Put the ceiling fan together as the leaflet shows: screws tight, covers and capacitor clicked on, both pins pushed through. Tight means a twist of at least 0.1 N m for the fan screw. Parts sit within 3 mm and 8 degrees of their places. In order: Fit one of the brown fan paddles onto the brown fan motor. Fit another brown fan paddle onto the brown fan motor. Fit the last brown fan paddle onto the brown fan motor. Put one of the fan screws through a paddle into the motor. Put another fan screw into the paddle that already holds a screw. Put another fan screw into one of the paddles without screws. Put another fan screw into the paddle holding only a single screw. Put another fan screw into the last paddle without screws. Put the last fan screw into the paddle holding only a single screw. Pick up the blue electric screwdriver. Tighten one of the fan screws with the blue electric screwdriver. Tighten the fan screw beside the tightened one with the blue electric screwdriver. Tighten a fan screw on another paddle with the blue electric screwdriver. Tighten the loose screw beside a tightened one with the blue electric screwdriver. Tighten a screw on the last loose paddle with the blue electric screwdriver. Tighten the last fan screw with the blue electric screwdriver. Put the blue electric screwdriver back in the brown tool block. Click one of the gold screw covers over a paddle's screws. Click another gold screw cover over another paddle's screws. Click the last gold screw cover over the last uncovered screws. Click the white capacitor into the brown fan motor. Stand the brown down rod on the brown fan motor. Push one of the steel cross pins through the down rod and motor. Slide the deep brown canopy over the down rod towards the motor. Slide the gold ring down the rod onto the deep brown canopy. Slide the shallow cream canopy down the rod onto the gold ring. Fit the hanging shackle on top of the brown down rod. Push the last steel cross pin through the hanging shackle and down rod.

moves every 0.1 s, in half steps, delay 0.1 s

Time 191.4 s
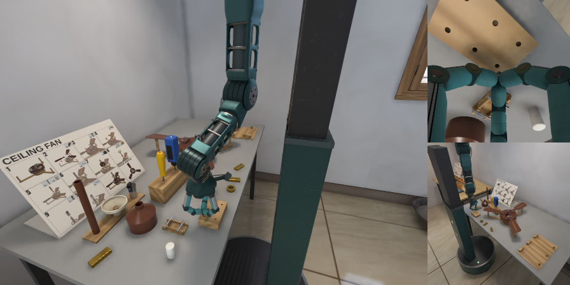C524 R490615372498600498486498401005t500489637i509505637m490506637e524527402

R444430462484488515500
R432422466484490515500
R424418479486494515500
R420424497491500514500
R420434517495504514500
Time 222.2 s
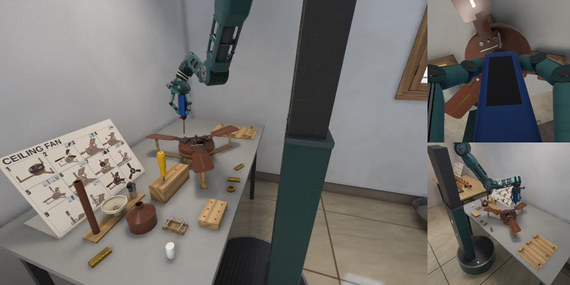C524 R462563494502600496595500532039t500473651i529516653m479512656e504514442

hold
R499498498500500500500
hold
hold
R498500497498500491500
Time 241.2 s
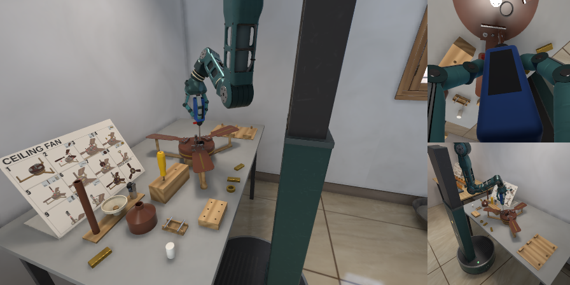C524 R483560466503600498598497479038t500476651i531518654m481511657e521527406

R502502496484500492500
R502506499485500494500
R500510500490500497500
R502510499496500498500
R502508499
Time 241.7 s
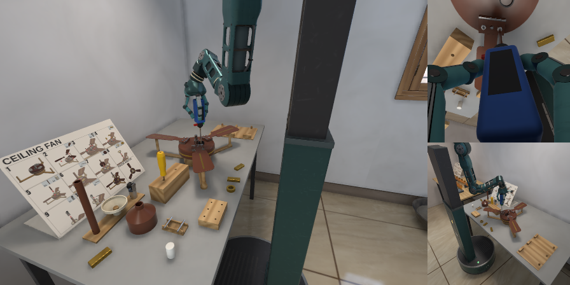C524 R483562465507599488597491480038t500476651i531518654m481511657e519526410

R500510497
R500512497
R500514497
R500518497
R500518497
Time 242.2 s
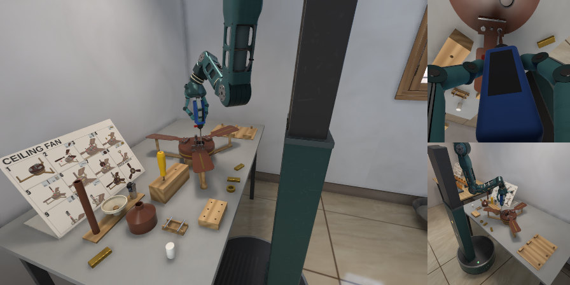C524 R483563465507599490598491480037t500476650i530518653m481511656e519526410

R502518499
hold
R502518496
hold
hold
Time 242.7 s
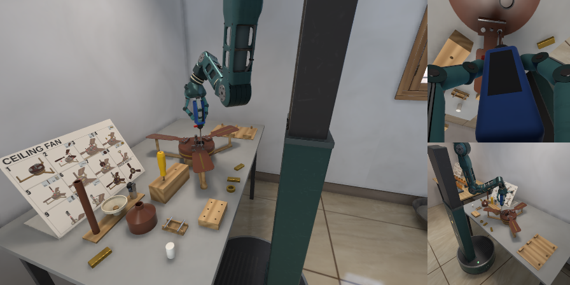C524 R483564465507599490598491480037t500476650i530518653m481511656e519526409

hold
hold
hold
R502518499
hold
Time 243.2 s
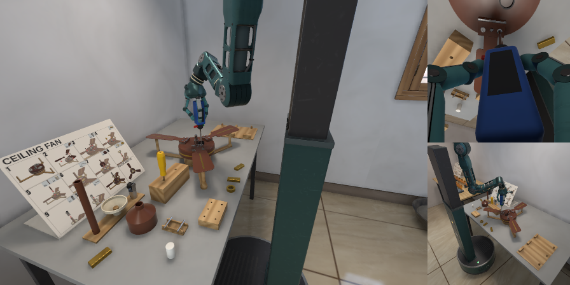C524 R483564465507599490598491480037t500476650i530518653m481511656e519526409

hold
R502516496
R502516496
hold
hold
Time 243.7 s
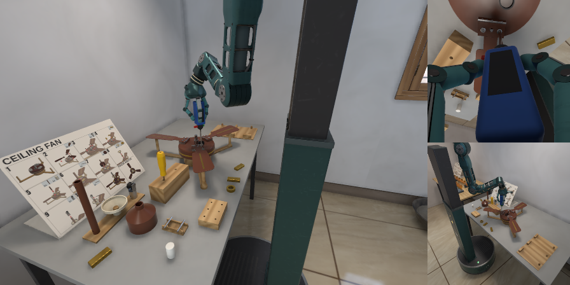C524 R483564465507599490598491480037t500476650i530518653m481511656e519526409

R502516496
R502518496
hold
hold
hold
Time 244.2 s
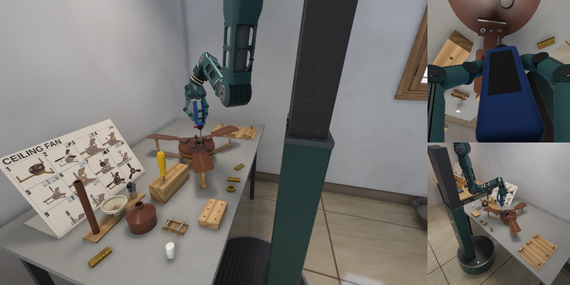C524 R483565465507599490598491480037t500476650i530518653m481511656e519526409

hold
hold
hold
hold
hold
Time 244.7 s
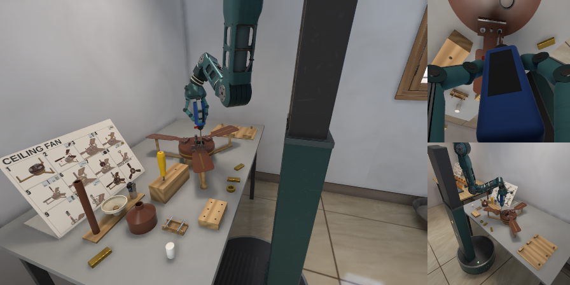C524 R483565465507599490598491481038t500476650i531518653m481511656e519526409

R502514496501504502500
R502514496504504505500
R502512496505504506500
R502512496506504505500
R502512496506504505500
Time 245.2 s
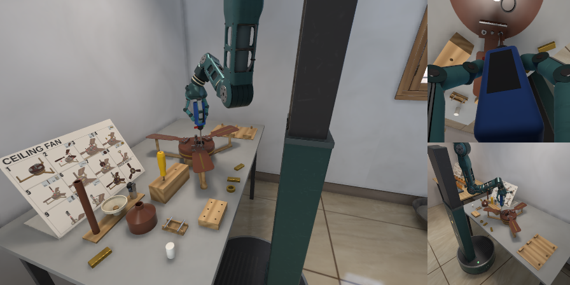C524 R484565465503600495598496482038t500476650i531518653m481511656e521527406

R502512496505504506500
R502512496506504508500
R502512496508504507500
hold
hold
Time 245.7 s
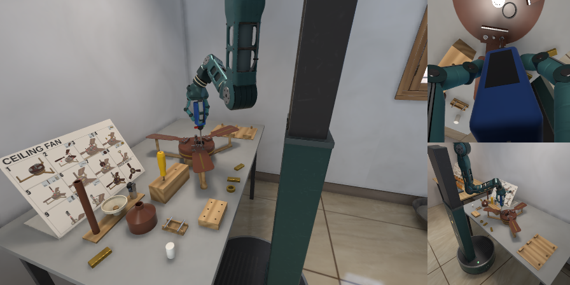C524 R484565465499600502598501481038t500476650i531518653m481511656e522527401

hold
R500500497
R502488496
R500478497
R497466500
R484456499
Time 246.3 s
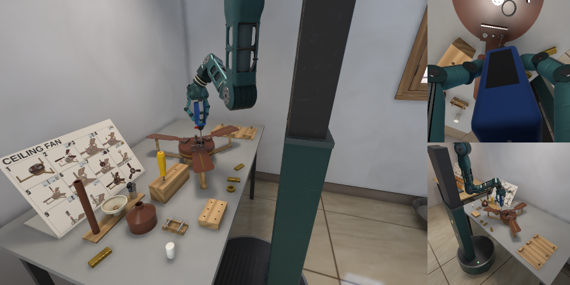C524 R484564464500600499598500481038t500476651i531518654m480511657e522527401

R469450495504502502500
R462472489
R459504488500498497500
R469510495m511494496
R487504500500500500500m511494497
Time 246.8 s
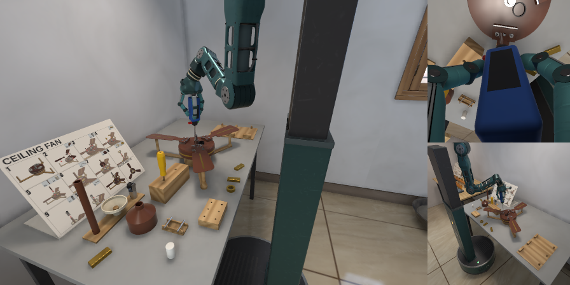C524 R476559463500600501598500481038t500476650i531518654m481511657e520527405

hold
R503498498
hold
hold
R497500502492500496500
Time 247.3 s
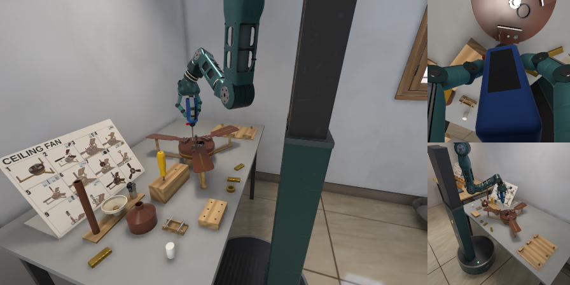C524 R475559463500600501598501481038t500476650i531518654m481511658e521527404

R496502505484500492500
R496504505484500492500
R500506503491500494500
R500508500
R500508500
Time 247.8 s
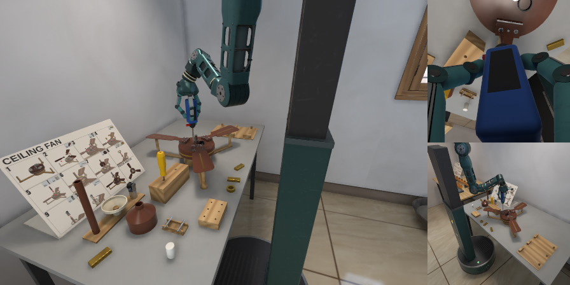C524 R475561463505599491598493481038t500476650i531518654m481511658e518526410

R500510500500500500500
R500512500
R500514500
R501516502
R502516499
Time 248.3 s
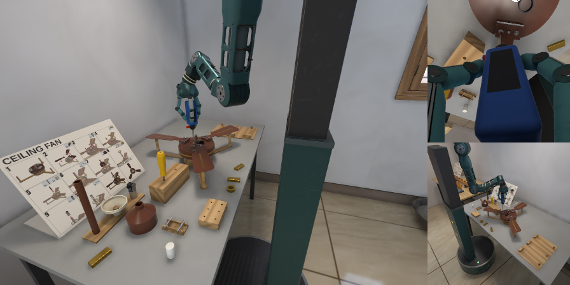C524 R474563464505600491598494481038t500476650i531518654m481511658e518526410

R502516499
R500516497
hold
R500516497
hold
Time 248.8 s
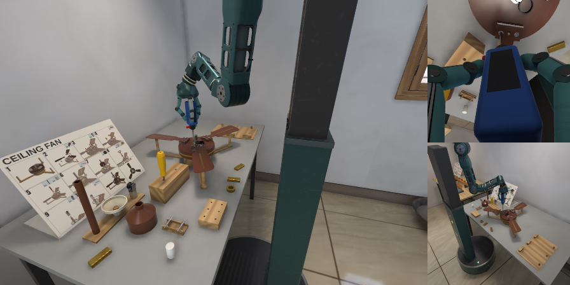C524 R474563464504600492598494481037t500476650i531518654m481511658e518526410

hold
hold
hold
R502516499
R503516498
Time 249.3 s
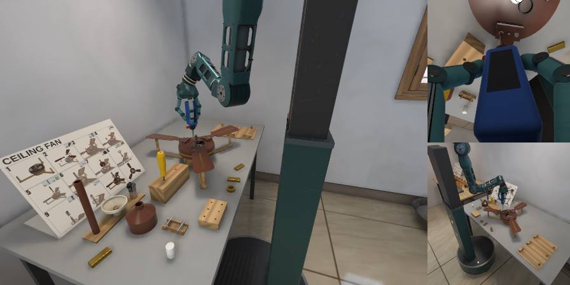C524 R474564464504600492598494481037t500476650i531518653m481511658e518526410

hold
R503518498
hold
hold
R502518496
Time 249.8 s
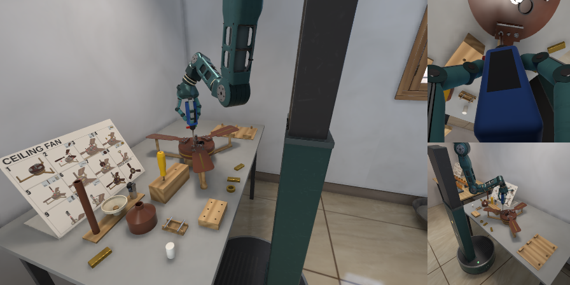C524 R475564464504600492598494481037t500476650i531518653m481511658e518526410

hold
hold
hold
hold
hold
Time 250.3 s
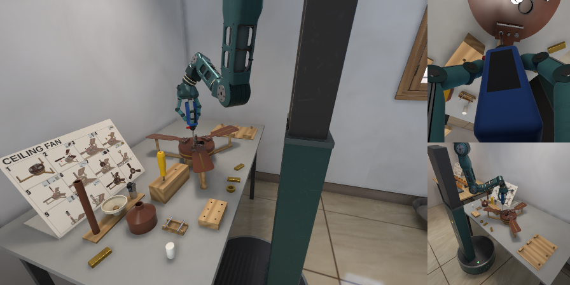C524 R474564464504600492598494481037t500476650i531518653m481511658e518526409

hold
hold
hold
R502514496
hold
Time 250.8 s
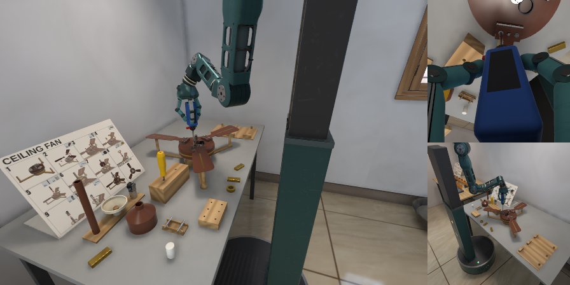C524 R475564464504600492598494481037t500476650i531518653m481511658e518526409

hold
hold
hold
hold
R499504498
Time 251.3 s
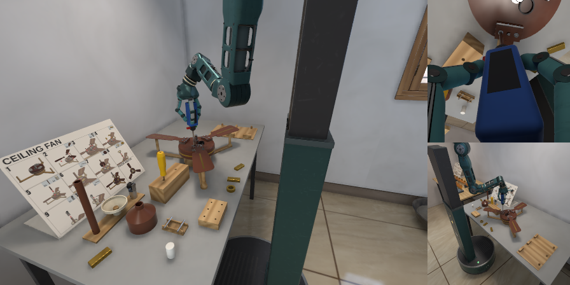C524 R475565464505600492598494483038t500477650i531518654m481511658e518526409

R499494498
R499486498
R499476498
R499464498
R499454498
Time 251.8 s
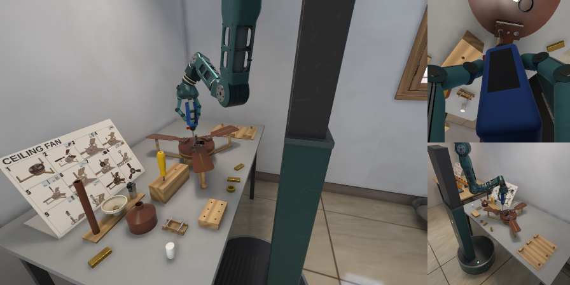C524 R475564463506599490598493483038t500476650i531518654m481511658e518526410

R498456501
hold
hold
hold
hold
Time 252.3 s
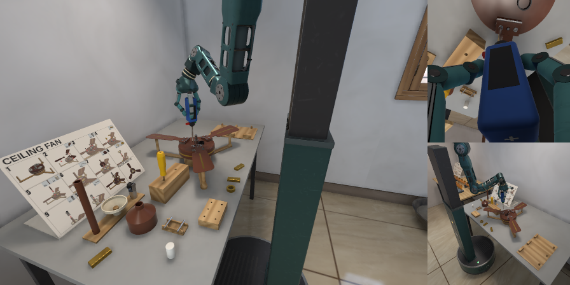C524 R475558463505599491598494481037t500476651i531518654m481511658e517526412

R500500500
hold
R502500499
R502500499
hold
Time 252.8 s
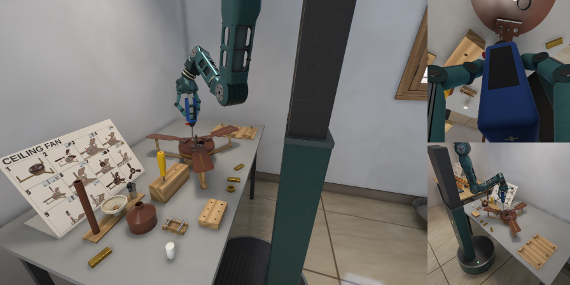C524 R474558463505599491598493481037t500476651i531518654m481511658e517526411

hold
R500504500495500496500
R502508499491500494500
R500510500
R499510498
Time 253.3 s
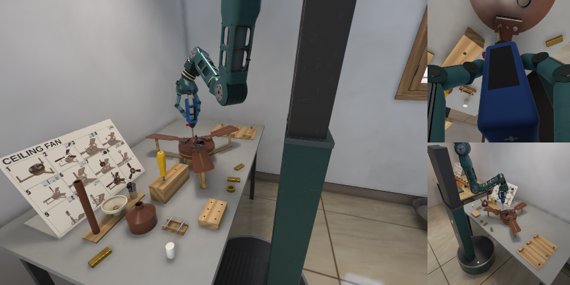C524 R475560463507599487598490482037t500476651i531518654m481511658e516526413

R499510498
R502508499
R502510499
R502514499
R502512499
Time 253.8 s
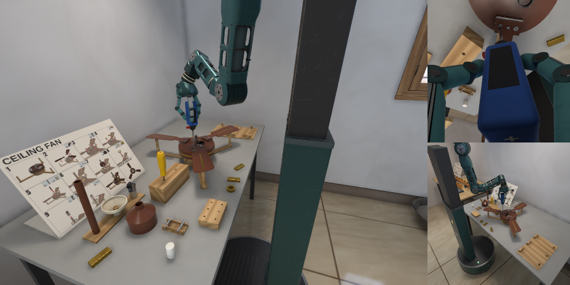C524 R475563463507599487598490482037t500476651i531518654m481511658e517526412

R502510499
R503512500
hold
hold
R500514500
